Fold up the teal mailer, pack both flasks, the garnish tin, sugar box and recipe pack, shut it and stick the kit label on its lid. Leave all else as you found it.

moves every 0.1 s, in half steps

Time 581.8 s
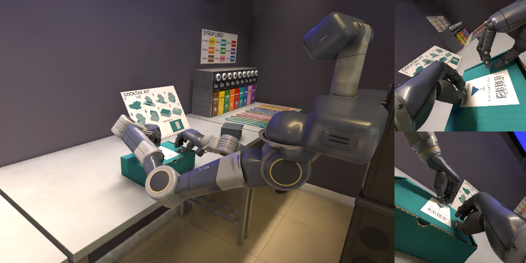C518 R487595494446571545446430546006t515536624i521557625m504557625r488558621l473560609e592622479 L462594498515589544469546417004t515462624i521443625m504443626r488443621l473441609e486584396

Lt503513504
R503512508t494487502
R503514508
hold
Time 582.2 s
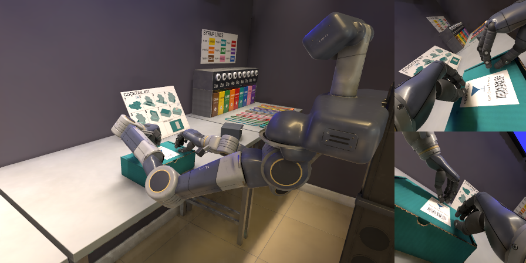C518 R487595494446571545446429545005t516537624i521557625m504557625r488558621l473560609e592622478 L462594498515589544469546417004t515462625i521443625m504443626r488443621l473441609e486584396

hold
Lt503514502
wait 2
L504512498498502498500t502514502
L506512499
L510512501
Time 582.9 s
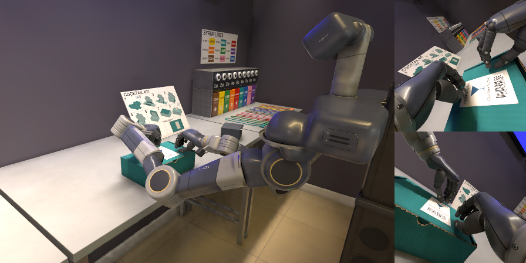C518 R487595494446571545446430545005t516537624i521557625m504557625r488558621l473560609e592622478 L462594498516589544469546417004t515462624i521443625m504443626r488443621l473441609e486584396

L513512507
Rt493486502 L517512514
L522514518t504512503
L524514517t504510503
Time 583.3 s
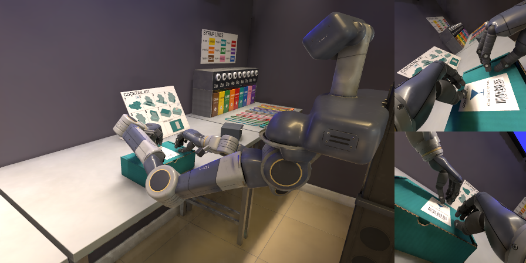C518 R487595494446571545446429545005t515537624i521557625m504557625r488558621l473560609e592622478 L464594499516589544469546417008t514466624i521443625m504443626r488443621l473441609e486584397

L525516511t504508503
L526518501t505507502
L527518493t505506501
Rt496486503 L528518487t507506501
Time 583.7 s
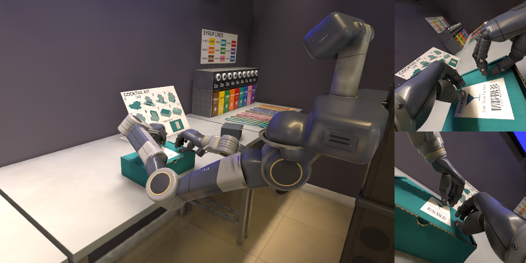C518 R487595494446571545446430545005t514537624i521557625m504557625r488558621l473560609e592622478 L467594499515589544469546417007t509465625i521443625m504443626r488443621l473441609e487586395

L530516485t511507502
L532512485t515508503
Rt499486502 L530512485t516509503
Rt501486502 L518512482t518509502
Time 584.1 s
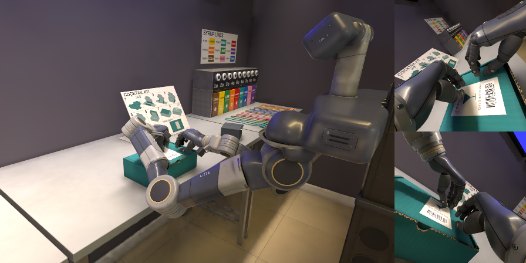C518 R488595495446571546446430546005t511537624i521557625m504557625r488558621l473560609e593622479 L472594496515589544469546417006t512464625i521443625m504443626r488443621l473441609e487588391

Rt502486502 L504514482t514507501
Rt503486503 L498512482
Rt503486503 L494508477t513512503
Rt503486503 L491506475
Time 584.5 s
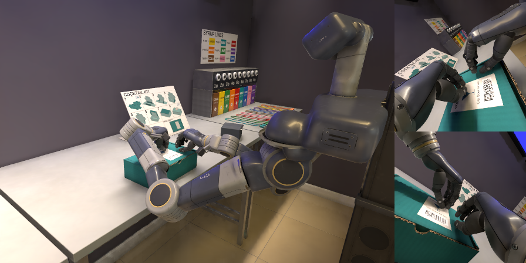C518 R488595495446571546446430546005t514537624i521557625m504557625r488558621l473560609e593622479 L470595493516589543469546417002t522460623i521443625m504443626r488443621l473441609e488589388

L486508476t505512503
R498514502498500498500 L484508480t502512503
Rt502486503 L484508482t499513503
L481508486t496513503
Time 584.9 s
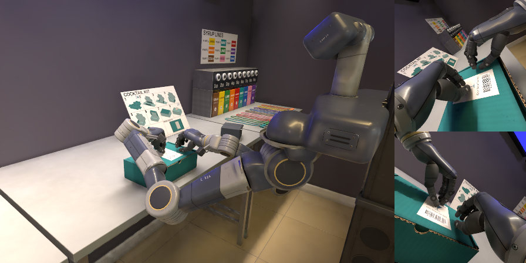C518 R488595495446571545445430546005t514537624i521557625m504557625r488558621l473560609e592622479 L468595488516589543469546417002t528460623i521443625m504443626r488443621l473441609e488589386

L481508492t494514503
Rt503486503 L480508502t492514503
L479508512t490514503
L478510516t489513503
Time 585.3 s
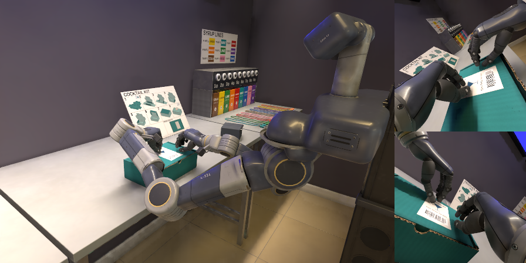C518 R488595495447571546446430546005t514537624i521557625m504557625r488558621l473560609e592622479 L464594488517589543469546417005t526463624i521443625m504443626r488443621l473441609e487587388

Rt503485502 L478510516t487512503
L480510516t486511502
L482512514t484511502
Rt503484503 L487512511t485510501
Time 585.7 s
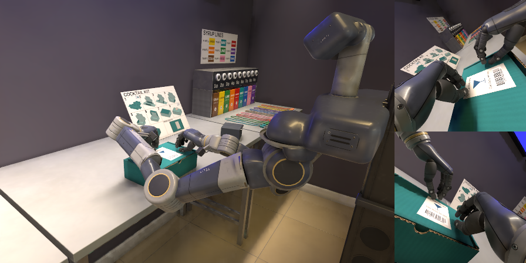C518 R488595495447571546446430546005t514537624i521557625m504557625r488558621l473560609e592622479 L460594492517589543469546417005t518463624i521443625m504443626r488443621l473441609e486584392

L489512507t487510501
Rt504484503 Lt490511501
L496512504
Lt494511502
Lt495511502
L498512502
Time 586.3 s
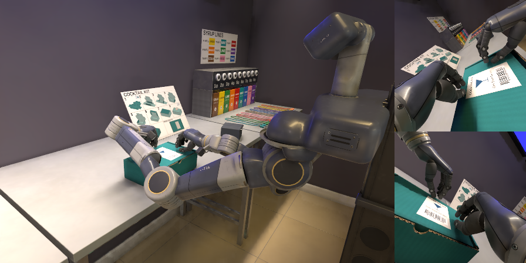C518 R488595495447571546446430546005t515537624i521557625m504557625r488558621l473560609e592622479 L459594492516589543469546417005t512463625i521443625m504443626r488443621l473441609e486583393

R498506498 L498506500t496510501
R498498498 L498500498t497510501
R500488498t503485503e489492511 L498488498
R502478496t503484503i500503500m500503500r500503500l500502500 L500474496t499512501i500497500m500497500r500496500l500496500
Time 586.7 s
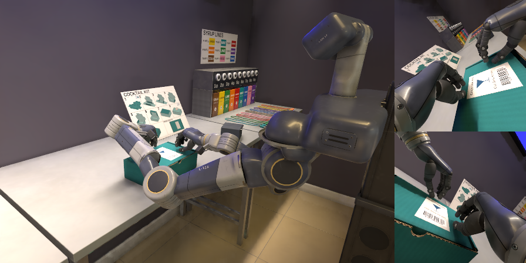C518 R487594496447572545445430546011t517531625i521557625m504557625r488558621l473560609e591622480 L458593493516589542469545416010t510468625i521443625m504443626r488443621l473441609e485582393

R510470497 L501464488500500500500t501508501
R518464500t500491500i500505500m500505500r500504500l500504500 L502458480t505498499i500496500m500496500r500496500l500496500e496488496
R530456505t497503498i500506500m500506500r500505500l500505500 L502454466500498500500t505497499i500494500m500494500r500494500l500494500
R539452510t497510498i500503500m500503500r500503500l500503500 L501452454502496500500t503495499i500497500m500497500r500497500l500497500
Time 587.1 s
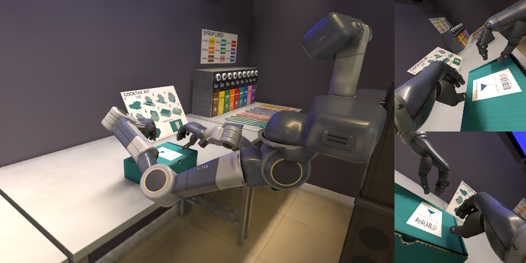C518 R491587496447572545445430546028t518520626i521562625m504562625r488562621l472565609e589620481 L458585488516589543470545416019t514472625i521438625m504438626r488438621l473436609e484580390

R551460514502498502500t497504498i500507500m500506500r500507500l500507500 L500460440504494500500t501504499i500492500m500492500r500492500l500492500
R559472516504498502500t499502499i500504500m500504500r500505500l500505500 L500472428506490499500t501502500i500497500m500497500r500497500l500497500
R562480519504496502500t499494499i500508500m500508500r500508500l500508500 L500480424506488499500t501509500i500491500m500491500r500491500l500491500
R564482521502496504500t500498500i500503500m500504500r500503500l500503500 L502480424506488499500t500503500i500497500m500497500r500497500l500497500
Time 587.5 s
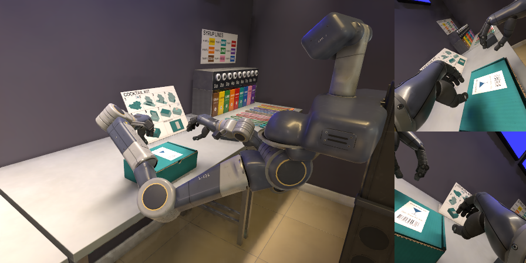C518 R502580499445570545445429544029t515524624i521569625m504569625r488570621l472572609e594622482 L457578473513587547476549416028t515475625i521432625m504431626r488431621l473429609e485584377

R564482521502496504500t500492500i500508500m500508500r500508500l500508500 L502478424506488499500t500509500i500491500m500491500r500491500l500491500
R564480521504496504500t500497500i500503500m500503500r500503500l500503500 L502478424506486499500t500502500i500498500m500498500r500498500l499498500
R562480521t500491500i500509500m500509500r500509500l500509500 L502478424506486499500t500510500i500491500m500491500r500491500l500491500
R562480521502498504500t500497500i500503500m500503500r500502500l500503500 L500478426506488499500t500503500i500498500m500498500r500498500l500498500
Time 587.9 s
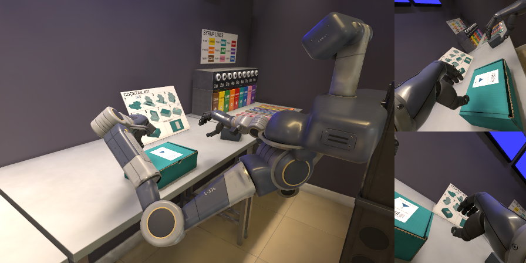C518 R516575504442568545446426541043t515518624i521576625m504576625r488577621l472579610e602626481 L457573456508585553485553417043t515482625i521424625m504424626r488424622l472421609e490589363

R564480521504496504500t500490500i500510500m500509500r500509500l500509500 L500478426504488498500t500510500i500490500m500490500r500491500l500491500
R564482521504496504500t500497500i500502500m500502500r500503500l500502500 L502480426504488498500t500502500i500498500m500498500r500498500l500498500e524518462
R564482521502496502500t500490500i500509500m500510500r500510500l501506499 L502480426506488499500t500509500i500490500m500491500r500491500l500494500
R562482521502496502500t500497500i500502500m500503500r500503500l500502499 L500478428506488501500t500503500i500497500m500498500r500497500l500498500
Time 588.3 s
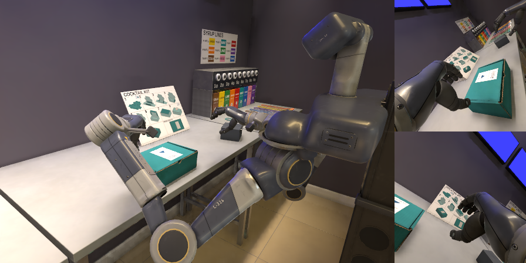C518 R529571508438565544447424537059t515510625i521583625m504584626r488584621l472585610e610628479 L457569440504582557494557418058t515489625i521417626m504417626r488416622l473414610e495593354

R556484518504498502500t500491500i500509500m500509500r500509500l500509498 L501480434504490500500t500510500i500490500m500490500r500490500l500491498
R549486515504498504500t500496500i500504500m500503500r500503500l500504499 L502482442504492498500t500504500i500497500m500496500r500496500l500496499
R537490512t500493500i500507500m500507500r500507500l500506498 L503488456504494498500t500507500i500493500m500493500r500493500l500494498
R527492511r500504500 L501492470502494500500l500497499
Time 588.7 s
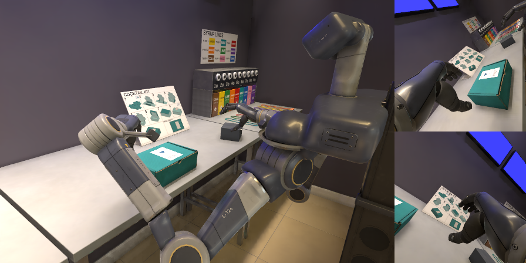C518 R539568511436563545448422535074t515502625i521591625m504591626r488592622l473591608e614629477 L456565427500580560500560420074t515497625i521409626m504409626r488408622l472407608e500594347

L501496486
R506498503 L502498496500500500500m500499499
hold
hold
